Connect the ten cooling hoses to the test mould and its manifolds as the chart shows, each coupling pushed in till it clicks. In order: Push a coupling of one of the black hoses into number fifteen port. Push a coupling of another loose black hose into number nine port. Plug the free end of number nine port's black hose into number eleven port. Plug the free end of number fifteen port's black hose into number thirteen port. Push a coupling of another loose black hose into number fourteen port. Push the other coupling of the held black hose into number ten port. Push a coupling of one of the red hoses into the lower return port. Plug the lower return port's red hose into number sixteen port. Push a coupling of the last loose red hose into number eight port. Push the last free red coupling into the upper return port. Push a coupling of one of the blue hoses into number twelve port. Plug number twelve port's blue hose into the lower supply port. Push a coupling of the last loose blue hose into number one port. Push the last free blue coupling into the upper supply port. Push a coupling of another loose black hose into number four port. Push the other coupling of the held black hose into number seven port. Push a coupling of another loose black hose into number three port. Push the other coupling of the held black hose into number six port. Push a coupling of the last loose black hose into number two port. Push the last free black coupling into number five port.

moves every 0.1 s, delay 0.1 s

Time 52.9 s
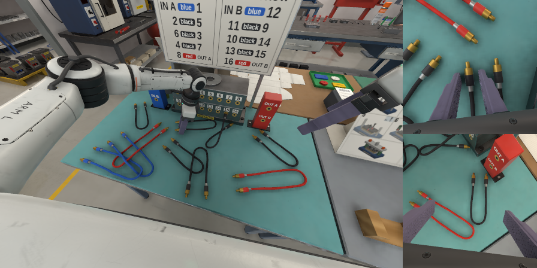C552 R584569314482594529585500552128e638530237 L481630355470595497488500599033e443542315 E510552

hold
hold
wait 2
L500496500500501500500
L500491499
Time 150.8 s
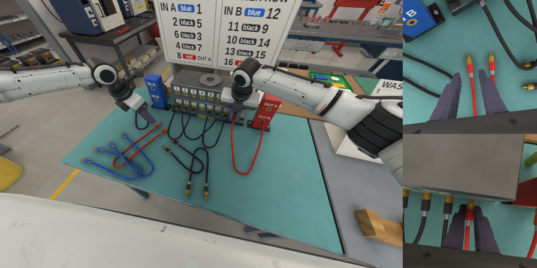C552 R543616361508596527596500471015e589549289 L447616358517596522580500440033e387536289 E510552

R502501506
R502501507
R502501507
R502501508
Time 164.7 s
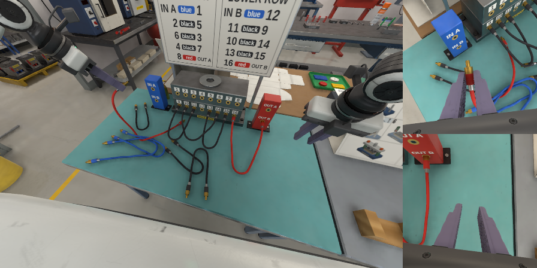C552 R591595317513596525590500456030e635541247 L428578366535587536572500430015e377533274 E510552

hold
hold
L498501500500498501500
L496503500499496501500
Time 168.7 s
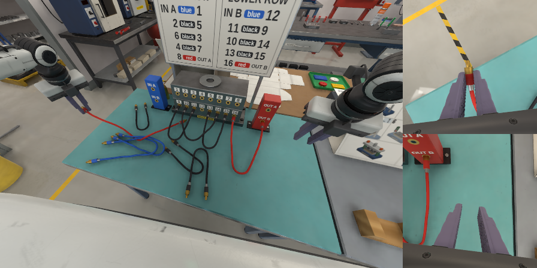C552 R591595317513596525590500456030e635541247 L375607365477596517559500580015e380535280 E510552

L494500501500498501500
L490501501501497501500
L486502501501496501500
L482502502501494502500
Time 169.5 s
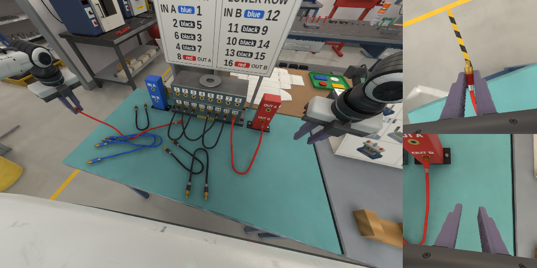C552 R591595317513596525590500456030e635541247 L362608367470594516547500588015e381536281 E510552

L480502501501493502500
L482502501501494502500
L485502501501495502500
L489501501501496502500
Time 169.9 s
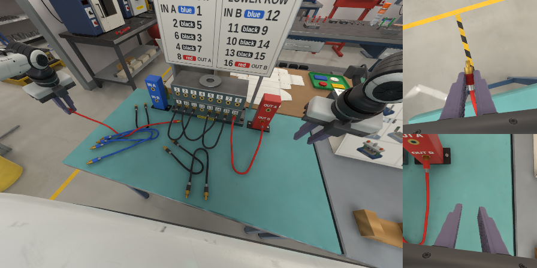C552 R591595317513596525590500456030e635541247 L354609367466593514538500592015e382537283 E510552

L493500501
hold
hold
hold
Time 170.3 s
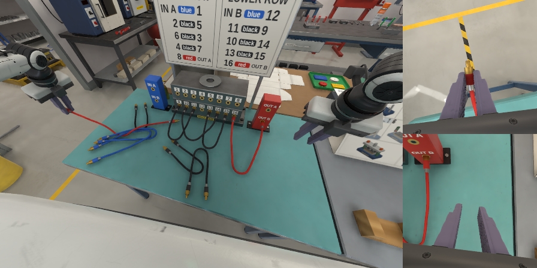C552 R591595317513596525590500456030e635541247 L352609367465593514537500593015e383537284 E510552

hold
hold
hold
hold
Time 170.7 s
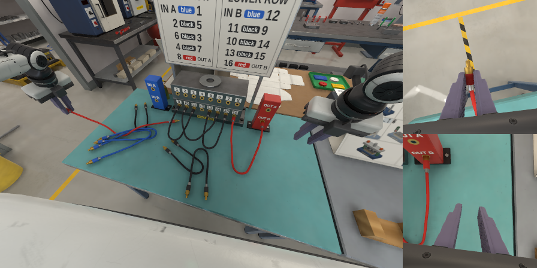C552 R591595317513596525590500456030e635541247 L352609367465593514537500593015e383537284 E510552

hold
L501501501500502499500
Re500501500 L504502502499504499500e501497501
L508503504499508499500
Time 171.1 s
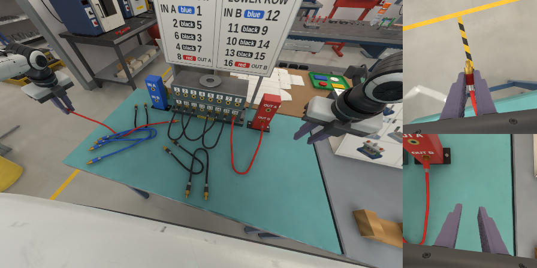C552 R591596317513596525590500455030e635542247 L353610368466593514539500592015e383537284 E510552

L512504506500512499500
L514505507500515499500
L515505508499516499500
L516506507499517498500
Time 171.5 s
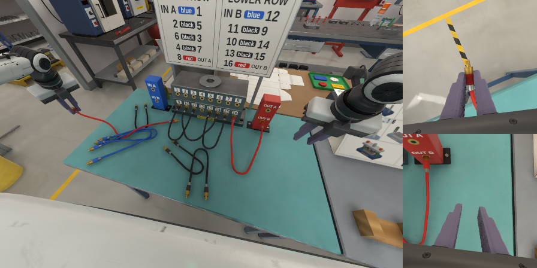C552 R591596317513596525590500456030e635542247 L359612371471593520558501581015e382538283 E510552

L517506507499517498500
L516505507499517499500
L518505508499518499500
L518506508499518499500
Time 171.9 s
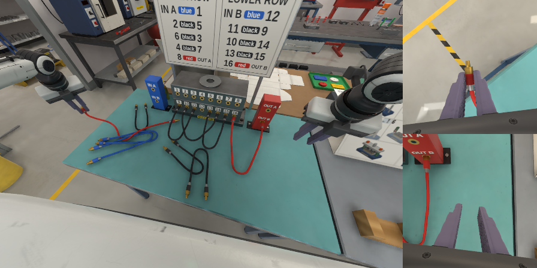C552 R591596317513596525590500456030e635542247 L366615374479594525578501563015e382539283 E510552

L517506508499517499500
L516506507499517499500
L515505507499517499500
L516505506499517499500e503499505
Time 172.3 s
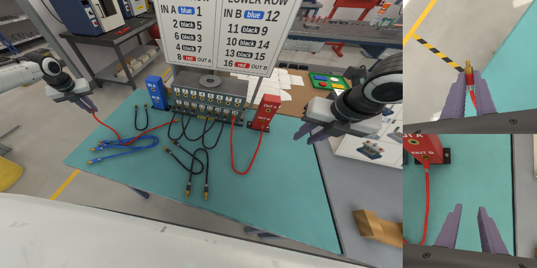C552 R591596317513596525590500456030e635542247 L373617377487595528591500541015e383540284 E510552

L517505505499517499500
L517504505499517500500
L516505505499517500500
L516505505500517500500
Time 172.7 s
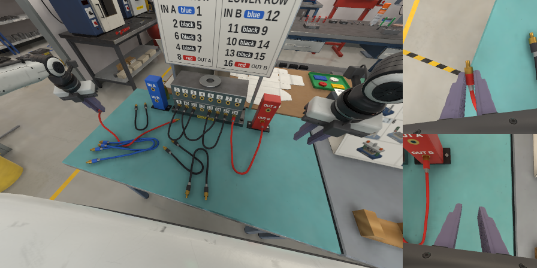C552 R591596317513596525590500456030e635542247 L380619379495596529599500515015e385540286 E510552

L517505505500517500500
L517505505499517500500
L516505506499517500500
L516506505499517500500
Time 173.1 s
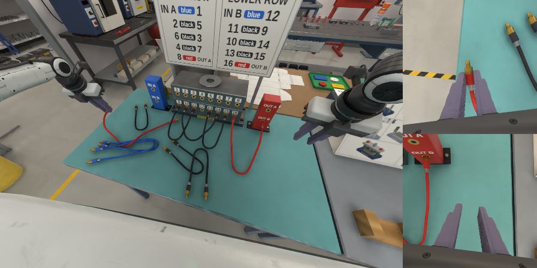C552 R591596317513596525590500456030e635542247 L388622382503596529599500489015e387542289 E510552

L516507504499517500500
L516507504499516500500
L514509504500515500500
L510513503500510500500
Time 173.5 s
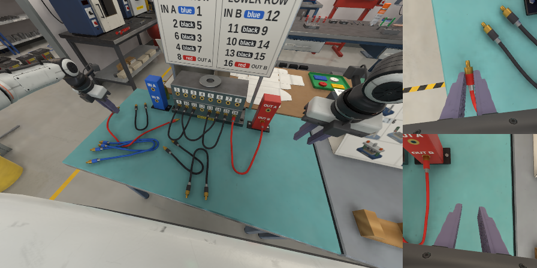C552 R591596317513596525590500456030e635542247 L394625384510596526594500465015e391545293 E510552

L505517501500505500500
L501514501
L499509500
L499504500
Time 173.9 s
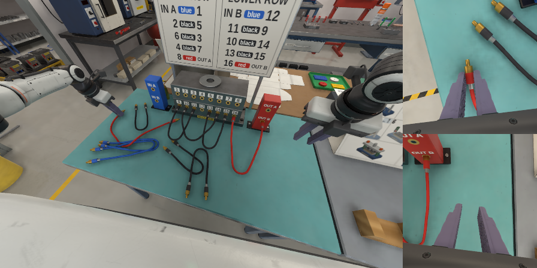C552 R591596317513596525590500456030e635542247 L396631384511596525592500460015e394548295 E510552

hold
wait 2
L500499500500500500514
L500499500500500500513
hold
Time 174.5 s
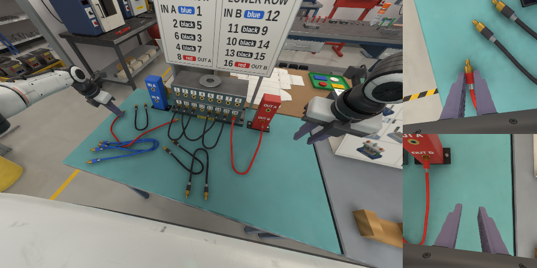C552 R591596317513596525590500456030e635542247 L396631384511596525592500461015e394548295 E510552

hold
hold
hold
hold
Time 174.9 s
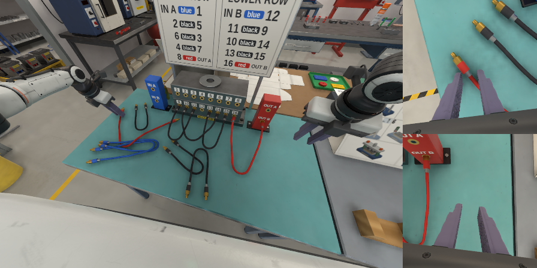C552 R591596317513596525590500456030e635542247 L396631384511596525592500461028e394548295 E510552

hold
hold
hold
L500497499
L500491497
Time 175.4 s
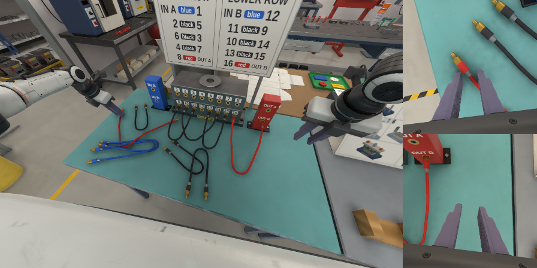C552 R591596317513596525590500456030e635542247 L396631384511596525592500461028e393548294 E510552

L500483494500501500500e490488493
L503478492500502500500
L511479491500504500500
L520483491501506499500
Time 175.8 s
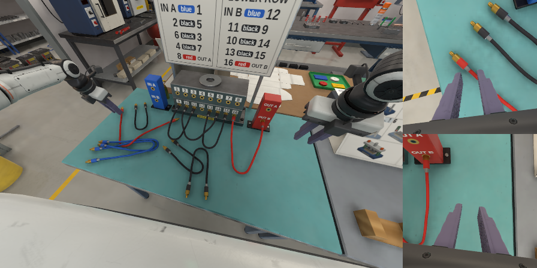C552 R591595317513596525590500456030e635541247 L396623381511596525591500459028e388542290 E510552

L529490491502509499500
L535495491502511499503
L539497493502511498500
L540498493502511498500e500497501
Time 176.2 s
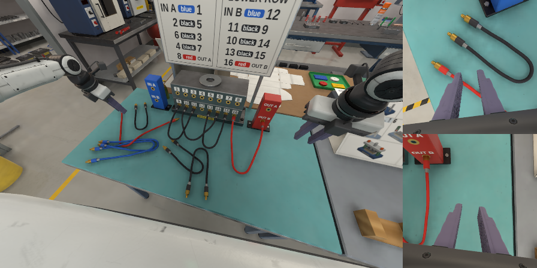C552 R591595317513596525590500456030e635541247 L410619378516595526584501446028e385541287 E510552

L540499492502511498500
L541498492502511498496
L540499492501511497500
L540499492501512497500
